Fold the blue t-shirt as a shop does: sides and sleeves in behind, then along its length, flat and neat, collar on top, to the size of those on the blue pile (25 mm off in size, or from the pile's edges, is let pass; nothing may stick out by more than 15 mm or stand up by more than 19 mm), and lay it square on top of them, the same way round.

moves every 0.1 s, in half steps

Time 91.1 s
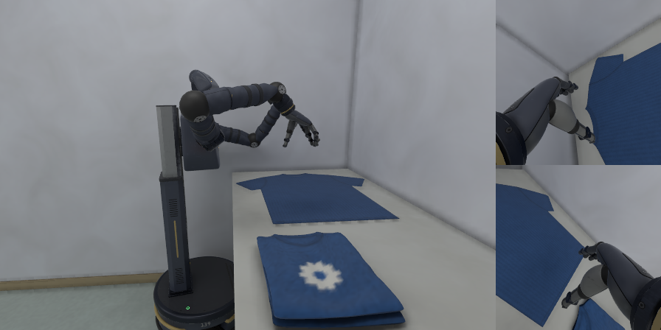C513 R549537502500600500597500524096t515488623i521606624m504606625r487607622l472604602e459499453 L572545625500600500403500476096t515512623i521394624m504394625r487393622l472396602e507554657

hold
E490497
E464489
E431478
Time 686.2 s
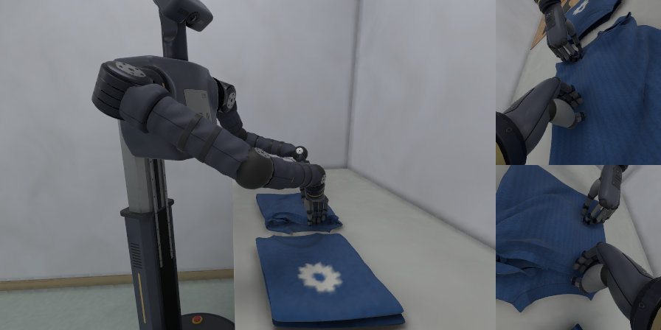C513 R556604471497600494537507593013t515533624i521561626m504561625r488562622l472563609e501534392 L561603517500600499477501597014t515467624i521439625m503439625r488439621l472437609e487537569

R501476497500498500500 L500472500t501500500m501500499
R499470496 L499466498m501500500
R497466497502498499500 L501464497
R498468494 L501468497
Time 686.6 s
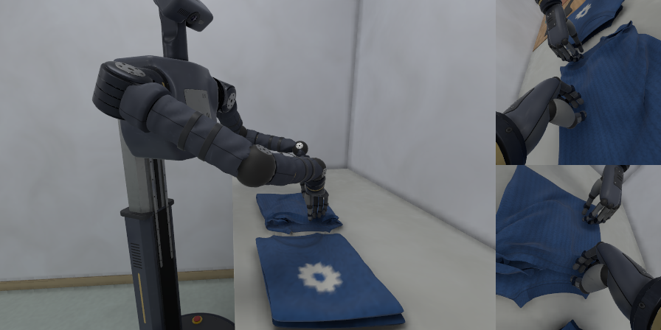C513 R556598470498600494536506593013t515533624i521561626m504561625r488562622l472563609e502531389 L561597517500600499477501597014t515468624i521439625m504439625r488439621l472437609e487534571

R496474495502498499500 L503472497
R494482496502494499500 L510478487
R492488497503490501500 L520484473
R488492496503488501500 L529488459
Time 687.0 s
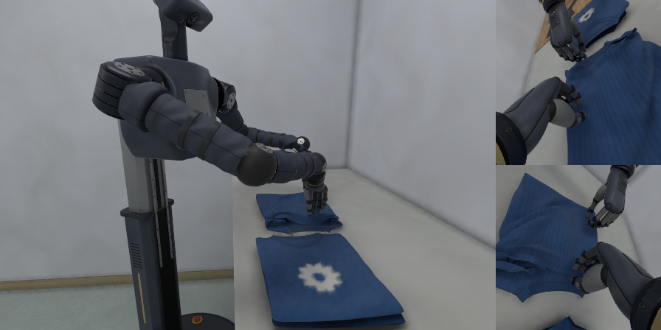C513 R554594470499600496532505595013t515533624i521561626m504561625r488562622l472563609e503530386 L563592514500600499476501597014t515468624i521439625m504439625r488439621l472437609e490533571

R483494496502486499500 L534490450
R476496494502484499500 L534492448
R470496494501484502500 L529496448
R464496495501486502500 L524498450499502498500
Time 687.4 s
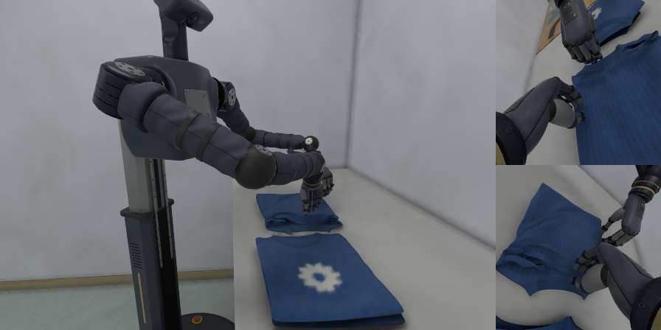C513 R550593469499600497521504598013t515533624i521561626m504561625r488562622l472563609e502531383 L570591504500600499477501597014t515468624i521439625m504439625r488439621l472437609e499537565

R457496495502486499500 L522500453
R453496495502484499500 L521500453500502500500
R450496493503484501500e494500474 L520500452
R450498493503486501500 L518500452502502499500
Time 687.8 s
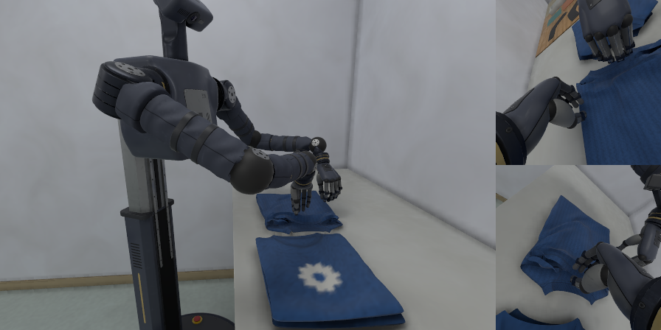C513 R540592468500600498510502599013t515533624i521561626m504561625r488562622l472563609e500532377 L575591493500600499478501598014t515468624i521439625m504439625r488439621l472437609e505541559

R450498493502488499500 L517500455
R449498496500488500500 L514502458500502500500
R449498496501488502500 L511502462
R452500497503490501500 L510502464
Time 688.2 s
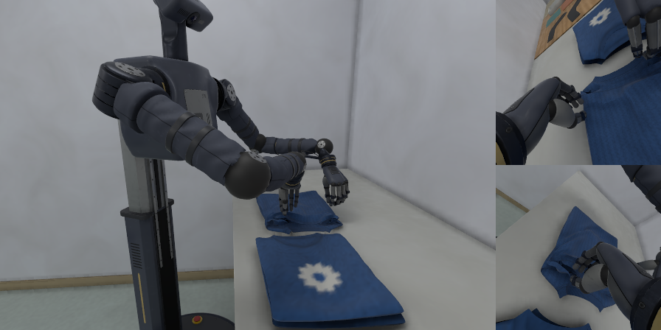C513 R529592467500600499501501600013t515533624i521561626m504561625r488562622l472563609e498533372 L578591484499600500479500598014t515468624i521439625m504439625r488439621l472437609e511544552

R455502496503490501500 L510502466
R460500496500492500500 L507502469502502499500
R467500498500494500500 L506502476
R482500498 L501500487
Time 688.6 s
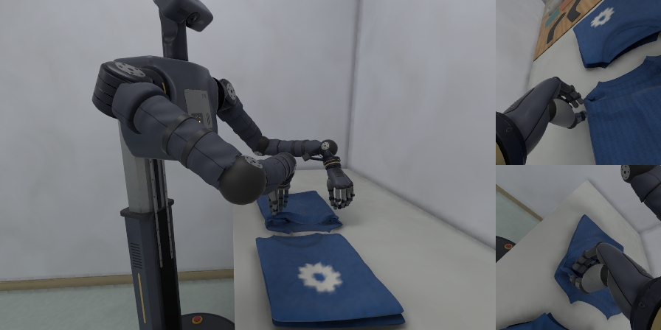C513 R520592466500600500495500600013t515533624i521561626m504561625r488562622l472563609e496534369 L580592478500600501480499598014t515468624i521439625m504439625r488439621l472437609e514546547

hold
hold
hold
L500500500
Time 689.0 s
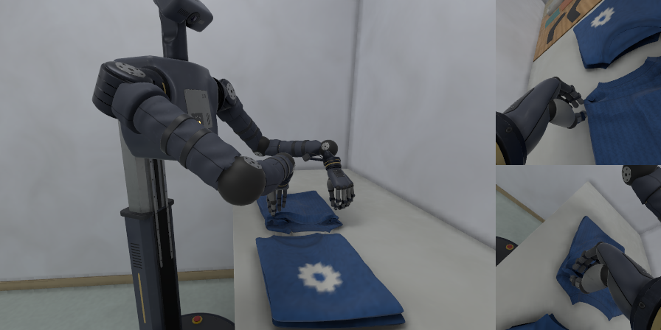C513 R520592466500600500495500600013t515533624i521561626m504561625r488562622l472563609e495534369 L580592477500600500480500598014t515468624i521439625m504439625r488439621l472437609e514546547

Rt500493501i500507500m500506501r500506500l500507500 L499500498t500506500i500494501m500493500r500493500l501493500
R501500502502500499500t500485501i500515500m500514501r500510500l499514500 L498500494501498502500t500514500i500486501m500486500r500486500l500488501
R500500506504502500500t500487500i500513500r500510500l500512500 L495502491503496501500i500487500m500487500r500487500l500488500
R500502506504504500500r500509500l501508500 L494502490504496500500l500492500
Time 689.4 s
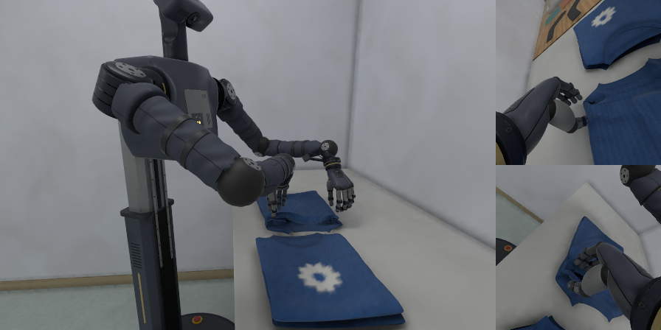C513 R520592467500600501495499600037t515521625i521573626m504573626r488571622l472575609e495535369 L579592476499600501479499598037t515479624i521427626m504427626r488426621l472426610e514547546

R502504506506504500500l501503500 L491504488507496502500
R503506507506504500500 L491504487507496502500
R502508506507504502500 L492506486507494502500
R500510506509504501500 L493508488507494502500
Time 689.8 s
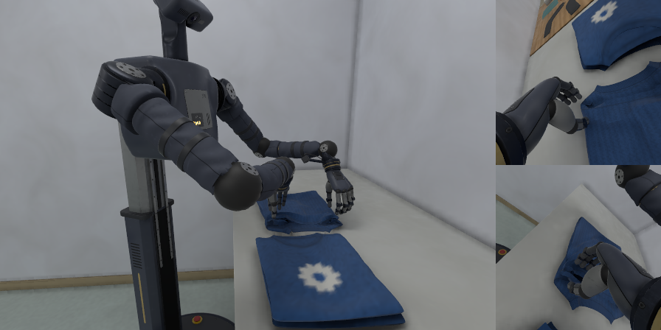C513 R521593469500600507498493600042t515519624i521575626m504575626r488576622l473578609e494537369 L577593473498600507475493596042t515482624i521425625m504425626r488424621l472422610e515547545

R502512506508506499500 L492512490507494502500
R501514504508506499500 L495514491507494502500
R501514502508504499500 L495514493507494502500
R500518500506504500500 L497516497507496502500
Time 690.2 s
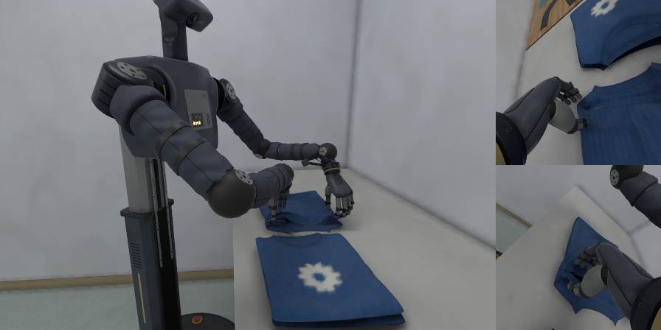C513 R521596470500599513502487599042t515519624i521575626m504575626r488576622l473578609e491540368 L576596472496599512471487595042t515482624i521425625m504425626r488424621l472422610e515549543

R500520500 L499518498
R498522501 L500522500
R498522501 L500524500
R500524500 L500524500
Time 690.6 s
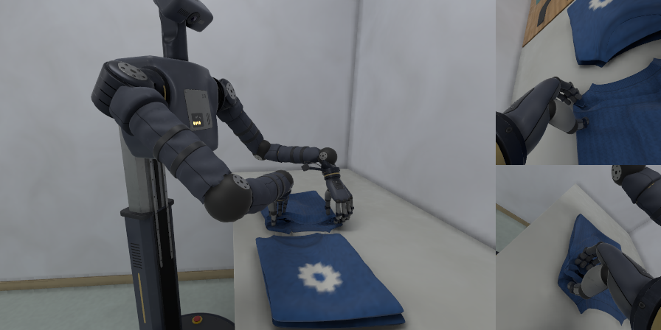C513 R521601470500599513503487599042t515519624i521575626m504575626r488576622l473578609e489542369 L576601472496599513471486595042t515482624i521425625m504425626r488424621l472422610e515550541

R500522500 L500524500
R500520500 L497522499
R500516500e499502503 L497518499
Rm500500499e503498501 L500510500
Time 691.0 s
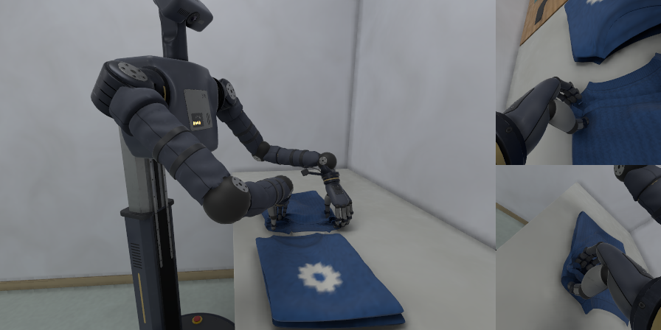C513 R521605470501599514503486599042t515519624i521575626m504575625r488576622l473578609e488544370 L576605472496599513471486595042t515482624i521425625m504425625r488424621l472422610e514551540

R499504498
Rm499501500
Rt500499500
hold
R500504500501500502500t500504501i500494500m500496501r500495500l500495500 Lt500494500i500504500m500505500r500505500l500503500
R501504502504500500500t500508501i500491500m500492501r500492500l500492500 L500504504503498501500t500492500i500508500m500508500r500508500l500507500
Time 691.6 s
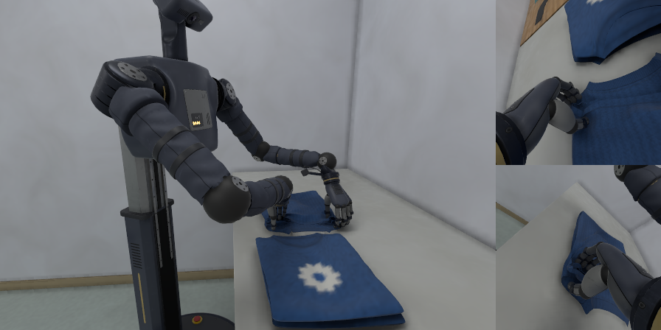C513 R521605470501599514503486599042t515519624i521575626m504575625r488576622l473578609e488544370 L576605472496599513471487595042t515482624i521425625m504425625r488424621l472422610e514551540

R501506504508500499500t501515497i500492498m500496499r500494500l500494500 L498504507505498502500t501484497i500507499m500504499r500506500
R501506504509500501500t503530490i500484496m501491497r500493500l500494500 L498504507505500502500t503470491i499513497m500507498r500505500l500506500
R501506504507500502500t504536485i499480494m501488496r500494500l500494500 L500502504505500502500t504464485i499517495m500509497r500504500l500505500
R501504504506500500500t503526489i499484495 L500502504507500502500t503473488i500515496m500509498r500504500l500504500
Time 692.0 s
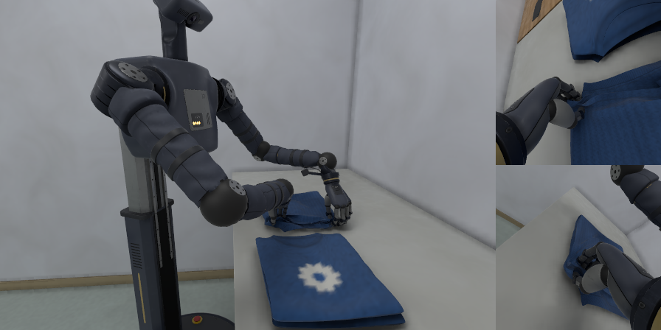C513 R521605471501598519503481598009t516540620i521562624m504567624r488567622l472569609e486545370 L576605473495599516470484594010t517460620i520437623m504434624r488432621l472430610e514551540

R499504503506500500500i499485495m500491498r500496500l500496500 L498502505507500502500t502481491i500514496m500508498r500504500l500504500
R499504503507500502500t502517492r500496500l500496500 L498502505508500503500t502483493r500504500l500504500
R501504502507500502500t502513494i500487496m500493498r500496500 L500502504508500503500t501487494i499513496r500504500l500504500
R501506502t501508497i500490497m500495499r500496500l500497500 Lt500492497i500510497m500505499r500504500l500504500
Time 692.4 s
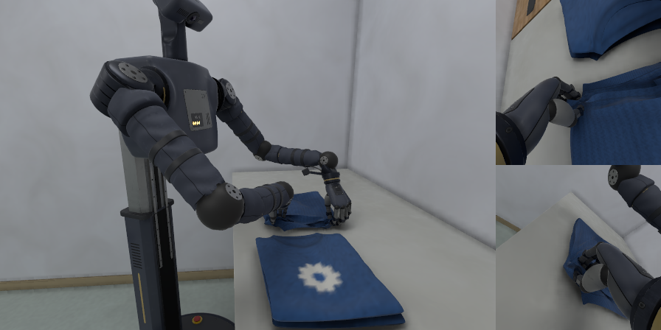C513 R521605472500597525503475597005t516543620i520562624m504564624r487562622l472563609e485547370 L575605474493598521470478593003t517455619i521437624m504438624r488437621l472436610e516550540

Rt500503500i500493499m500496500 Lt500497500i500508499m500504500
Rt499499501i500495499m500497500 Lt499501501i500505499m500502500r500502500
Rt499498501i500496500r500498499l500498500 Lt499503502m500502500r500502500l501502500
R500504500500500500500t500499501i500498500r500498499 Lt499503502i500503500r500503500
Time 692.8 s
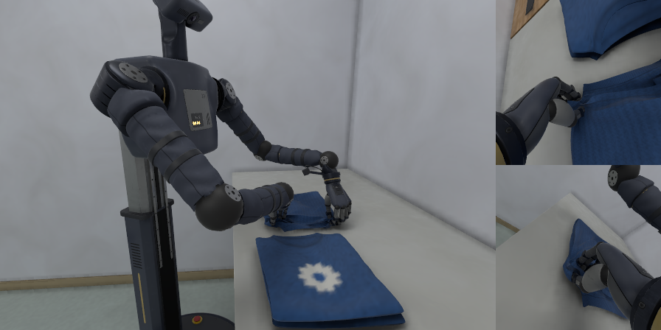C513 R521605472500597526503474597008t516538622i521560625m504562625r487559622l472560609e484547370 L575605474493597522470477593005t517459621i521438625m504439625r488441622l472439610e516550540

Rt500499501m500499500 Lt499503501i500502500m500501500
Rt500499501i500499500r500498500 Lt499503501i500501500
Rl500499500 Lm500501500l500501500
Lt499502501
Rt500499500r500498500l500499500 Lt499502501
Lt499503501
Lr500501500
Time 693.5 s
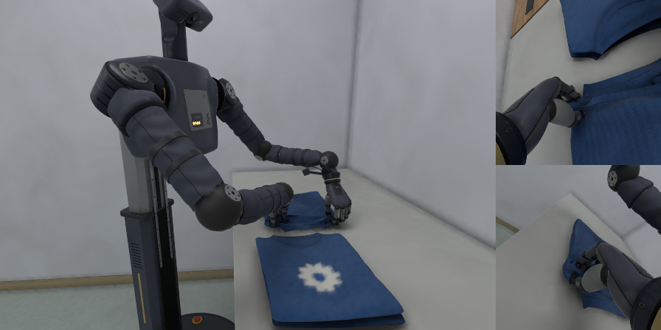C513 R521605472501597526503474596011t516535624i521560625m504562625r487556622l472558609e484547370 L575605474493597522470477593009t516463623i521439625m504440625r488443622l473442610e516550540

Rt499499500i501500500 Li500499500
Lm500500501
Lt499502501
Rt500499501
hold
Ll500501500
Lr500501500
Rm500499501
hold
Rl500499500
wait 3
R500506500500500500500t500503499i499498499m500498499 L499504503503500501500t500498499i500502500m500501499
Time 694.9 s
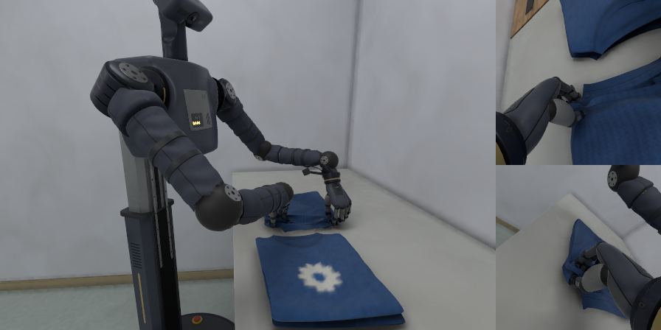C513 R521605472501596526503474596012t515534624i521560625m504561625r487556622l472557609e484547370 L575605474493597522470477593010t515464624i521439625m504440626r488444622l473442610e516550540

R500506500503500501500t501514495i499492497m500495498 L499504503505500502500t501487495i500507498m500504498
R500506500504500500500t503526489i499486495m500492497 L501504502505500502500t503475490i499514496m500507497
R500504500504500500500t504533483i499482493m501490496 L501504502505500502500t504468484i499518493m500509496
R500504500504500500500 L501502502505500502500
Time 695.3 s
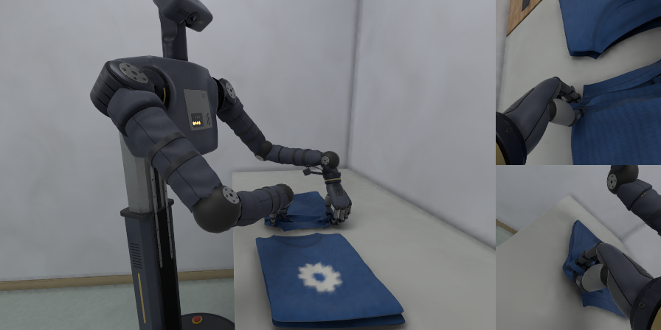C513 R521605473501596529502471596005t515539623i521558624m504560625r487556622l472557609e483548370 L575605475492597525471474592003t516460623i520441625m504442624r488444622l473442610e517550539

R500506500504500500500r500498499 L501504502505500502500t504470483i500518492m501509496r500501500l500501500
R500508500504500500500i500481492m500490496l500499500 L501504504505500502500t504470483m501510496r500502500l500502500
Rt505530484m500489496 L501504504505500502500
Rr500497500l500499500 Li498519492
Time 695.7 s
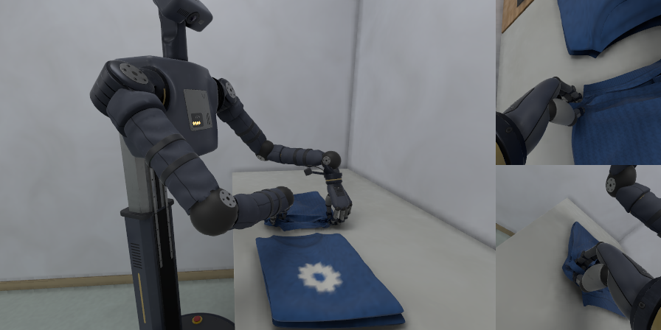C513 R521605473501595532502468595004t516540622i523557625m504560625r487556622l472556609e482550369 L575605475491595529471470591002t516459622i523442625m504442625r488446622l473444610e518550537

R498506501500500500500t504531484l500499500 Lt503470484
Lm501510496
Ri496481492m500489495l500499500 Lr500501500l500501500
R500506500t503532483 Lt503469483
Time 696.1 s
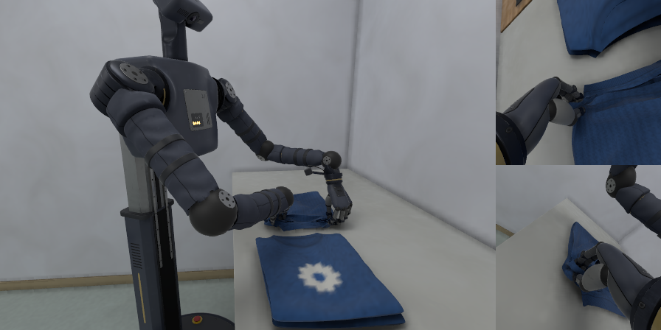C513 R521605473501594533502467594004t516540623i522558625m504559625r487555623l472555609e481550369 L575605475491595529471469591002t517459623i525442625m504442625r488446622l473445610e518550537

Rr501497499
Ri501480491
L499504503
hold
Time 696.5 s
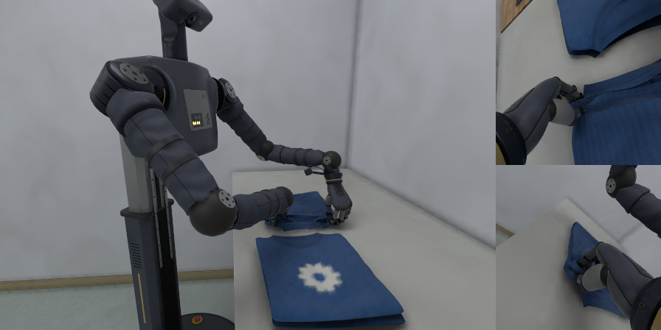C513 R521605473501594533502467594003t514540623i516558625m503559625r487554622l472555609e481550369 L575605475491595529471470591002t517459623i525442625m505442625r488447622l473445610e518550537

hold
hold
R501498502 L500496504
R501488502498500501500 L500488504500502500500
R499480503496500501500 L500478504497502499500
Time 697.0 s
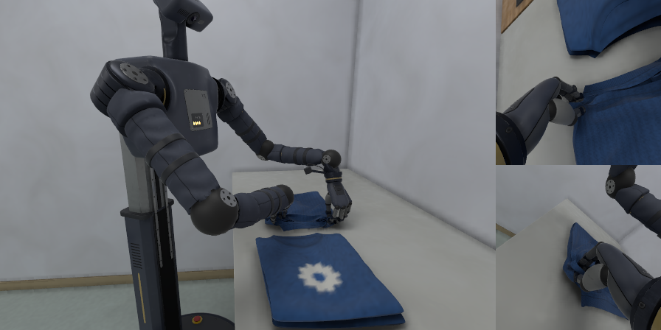C513 R521604473501595532502468595003t513540622i516558625m503559625r487554622l472555609e482549369 L575604475491595529472469591002t518458623i525442625m505442625r488447622l473445610e518549538

R499474503496500501500 L499472503m500511495
R500470504496500500500 L499468503497500499500
R500466504496498500500 L501466502496500500500
R500464504e519476495 L501466504496500500500
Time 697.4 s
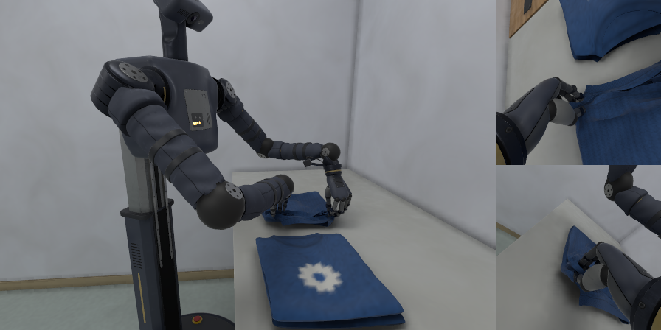C513 R521597474500596529501471596003t514541622i516558625m503559625r487554622l472555609e485546368 L575597476492596526472472592001t518458623i525442625m504443625r488447622l473445610e518547541

R499466503496500501500 L500466504497502499500
R499468503496500500500 L500468504497502499500
R499472503 L499470503
R499474503498498501500 L498476501497500499500
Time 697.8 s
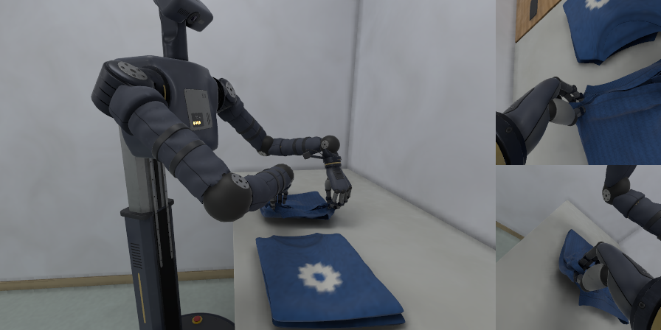C513 R520591474501596527501473596003t514541622i516558625m503559625r487554622l472555609e489541367 L575591477493597525472474593001t518458623i525442625m504443625r488447622l473445610e519545543

R500480500 L500480500497500499500
R501488502498500501500 L500488500498500501500
hold
hold
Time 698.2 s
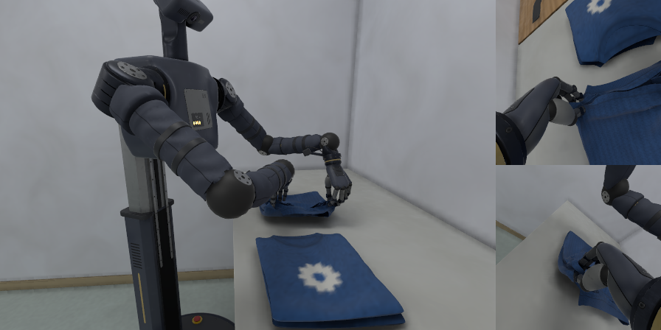C513 R521588475500597526501474597003t514541622i516558625m503559625r487554622l472555609e490540367 L575588477493597523472476593001t518458623i525442625m504443625r488447622l473445610e519545544

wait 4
R499492503 L499492503
R498482505497500499500 L500482506497500499500
R498474507496500500500 L499474509
R499472509496500500500 L499472509497502499500
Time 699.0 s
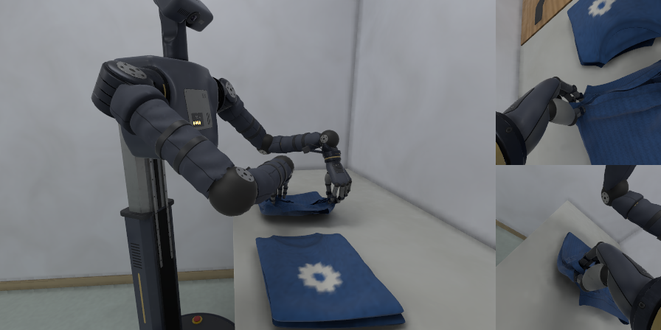C513 R520585475500597524501476597003t514541622i516558625m503559625r487554622l472555609e492538368 L575585478493597522472477593001t518458623i525442625m504443625r488447622l473445610e519543545

R499468509496498500500 L499468509496502500500
R499466509496498500500 L499466509496500500500
R500462511496500500500 L497464510496500500500
R498460511494500500500 L498460511495502498500
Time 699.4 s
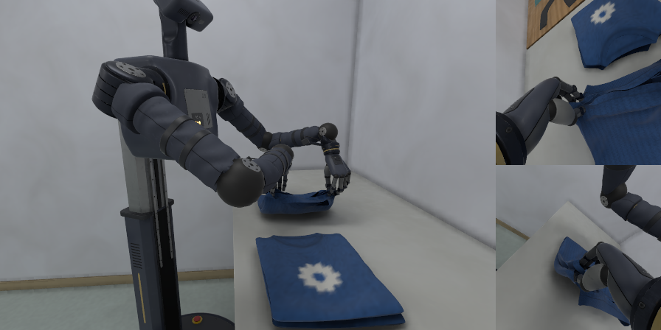C513 R520578477500598521500479598003t514541623i516558625m503558625r487554622l472555609e495534370 L575577480494598519473480594001t518458623i525442625m504443625r488447622l473445610e519541548

R498458511494500500500 L498458511495502498500
R500456511494498500500 L500458511496500500500
R499454513494498500500 L500456511496500500500
R499454513494500500500 L498454511495502498500r500501500
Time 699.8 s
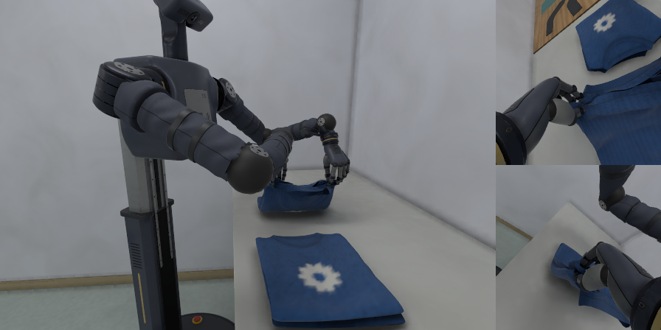C513 R520569480500599517499483599003t514541623i516558625m503558625r487554622l472555609e500529373 L575570482495599516473484595001t518458623i525442625m504443625r488447622l473445610e519537551

R498454511494500500500e525462516 L498454511493502498500
R498454511491498499500 L499454513493500498500
R500454511491498499500 L498456511493500498500
R500456511492500501500 L498456511493502498500
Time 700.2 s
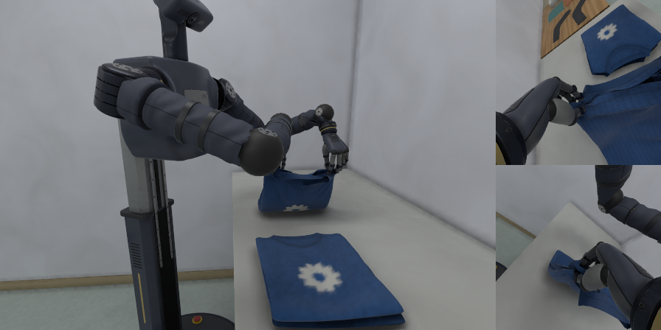C513 R520560482500599511498489599003t514540623i516558625m503558625r487554622l472555609e505521376 L575560484497599511474489596001t518458622i525442625m504443625r488448622l473445610e519534555

R499458509494500500500l501499500e521452515 L500458511493502498500
R499460509494500500500e522440513 L499458509493500498500
R499462509493498498500e518446512 L499462509493500498500
R499464509494498500500e513460517 L499464509
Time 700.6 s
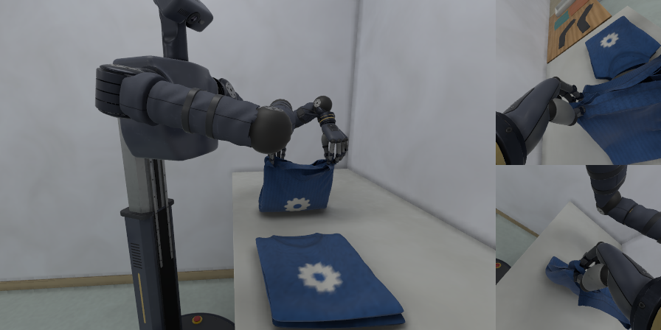C513 R520550484500600505498495600003t514540623i516558625m503558625r487554622l473554609e509510380 L574550486499600505474495597001t518458622i526442625m504442625r488448622l473445610e519531557

R498466507494500500500e511458513 L498468507496502500500
R498470505496500500500e511450513 L500470506495502498500
R500474504496500500500e508460510 L498474505496500500500
R500478504496500500500e505472509 L498478505496500500500
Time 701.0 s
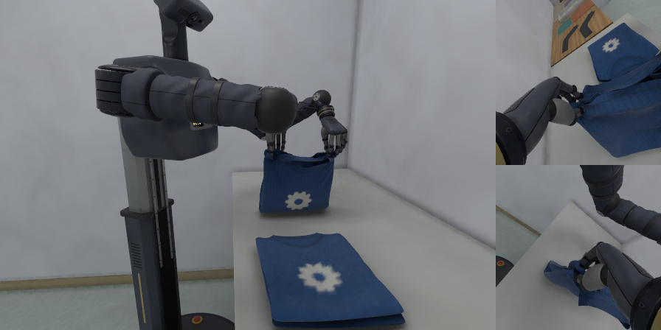C513 R520543485500600501498499600003t514540623i516557625m503558625r488553622l473554609e512501382 L574543488500600501475499597001t518458622i526442625m504442625r488448622l473445610e519529559

R499486503 L499486503
hold
hold
hold
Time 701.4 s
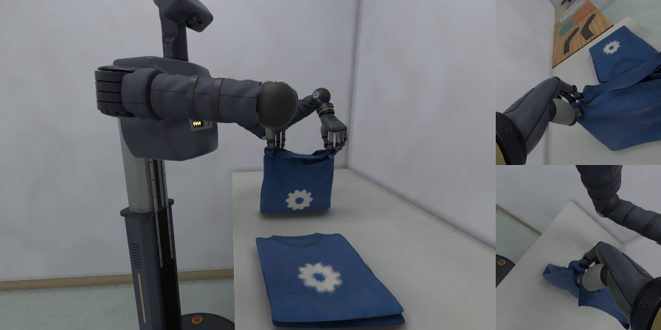C513 R520542486500600500498500600003t514540623i516557625m503558625r488553622l473554609e512499383 L574542488500600500475500597001t518458622i526442625m504442625r488448622l473445610e519529559

hold
hold
R500494500e500496500 L500496500e499500496
R500484500e500486500 L499484498e499488496
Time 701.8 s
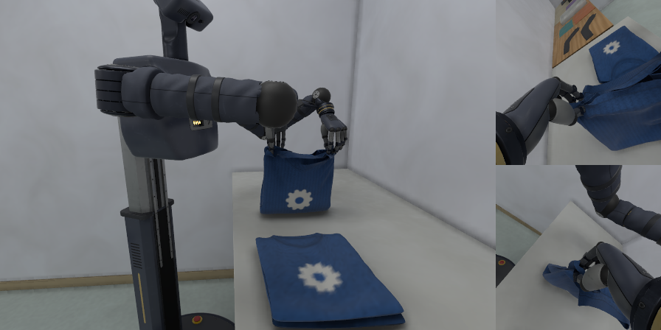C513 R520541486500600500498500600003t514540623i516557625m503558625r488553622l473554609e512499383 L574541488500600500475500597001t518458622i526442625m504442625r488448622l473445610e519529558

R499470498e500470500 L499470498e499470498
R497456499e500458500 L497456499e500458500
R497446499e500450500 L498446501e504452500
R498448501e501452502 L498446501e504454500
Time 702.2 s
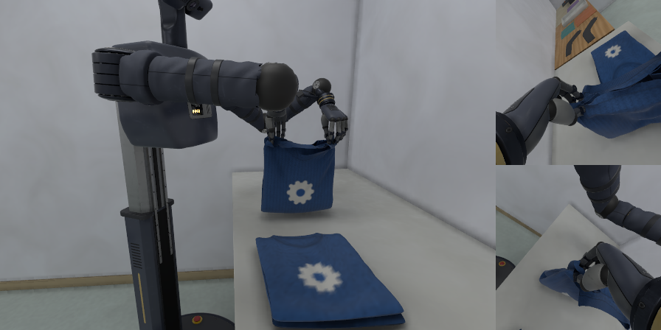C513 R520531486500600500498500600003t514540623i516557625m503558625r488553622l473554609e512490383 L574531488500600500475500597001t518458622i526442625m504442625r488448622l473445610e519521558

R500456500e500458500 L500456500e502458499
R500458500e500458500 L500458500e500458500
R499456498e500458500 L499458498e500458500
R499458498e500458500 L499458498e500458500
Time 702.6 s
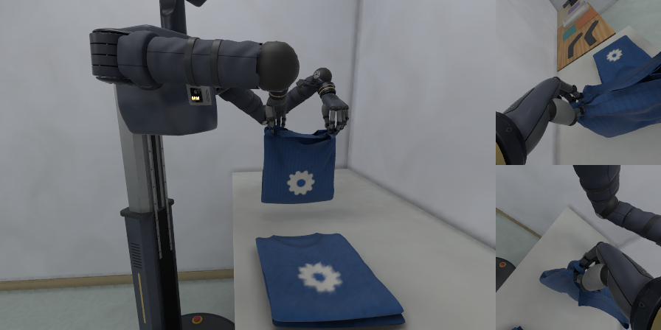C513 R520522486500600500498500600002t514540623i516557625m503558625r488553622l473554609e512481383 L574522488500600500475500597001t518458622i526442625m504442625r488448622l473445610e519511558

R498458501e500458500 L499458498e500458500
R498460501e500460500 L500460500e500460500
R500468500e500466500 L500468500e496464500
R500484500e499478498 L500484500e494478500
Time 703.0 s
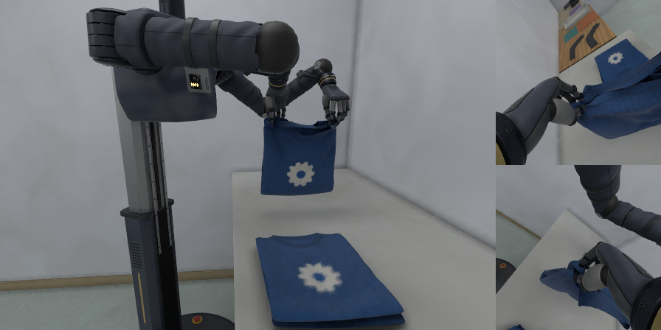C513 R520514486500600500498500600002t514540623i516557625m503558625r488553622l473554609e512473383 L574514488500600500475500597001t518458622i526442625m504442625r488448622l473445610e519503558

hold
R499500498
hold
hold
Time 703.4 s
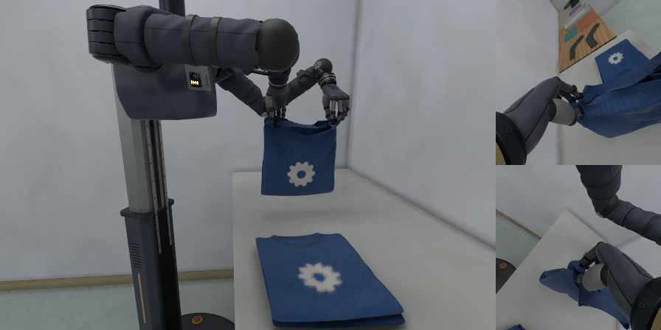C513 R520514486500600500498500600002t514540623i516557625m503558625r488553622l473554609e512472383 L574514488500600500475500597001t518458622i526442625m504442625r488448622l473445610e519502558

hold
hold
L498498501
hold
hold
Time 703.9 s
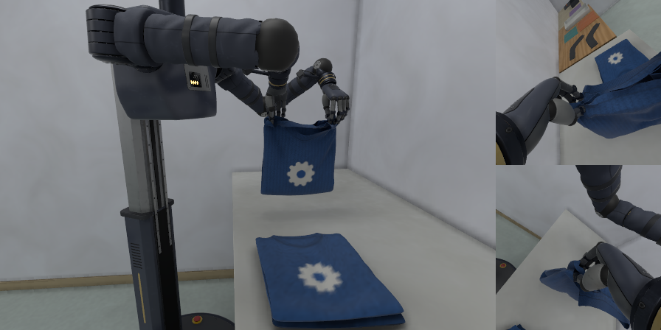C513 R520514486500600500498500600002t514540623i516557625m503558625r488553622l473554609e512471383 L574514488500600500475500597001t518458622i526441625m504442625r488448622l473445610e519502558

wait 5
L499498498
R499500498 L499498496
R499500496
R500498494 L499498496
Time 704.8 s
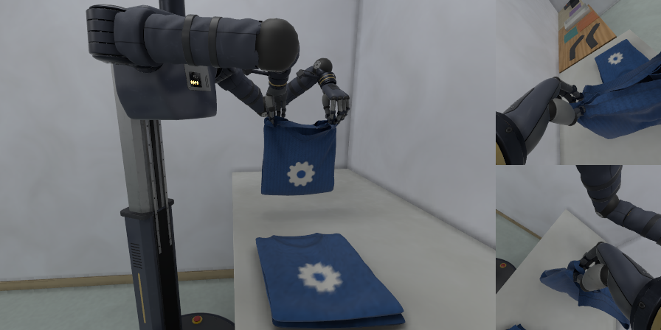C513 R520514486500600500498500600002t514540623i516557625m503558625r488553622l473554609e512472383 L574514488500600500475500597001t518458622i526441625m504442625r488448622l473445610e519502558

R500498494 L500498494
R498498490 L500500489
R499500485 L499500485
R498500479498500501500 L498498479499500498500
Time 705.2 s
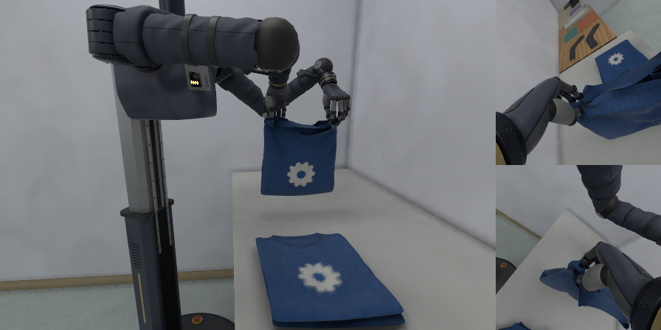C513 R520514483500600500498500600002t514540623i516557625m503558625r488553622l473554609e512472381 L574514486500600500475500597001t518458622i526441625m504442625r488448622l473445610e520502557

R498500473 L498498473
R497498469 L497500469497500499500
R496498463 L496500463
R499500458498500501500 L499498458
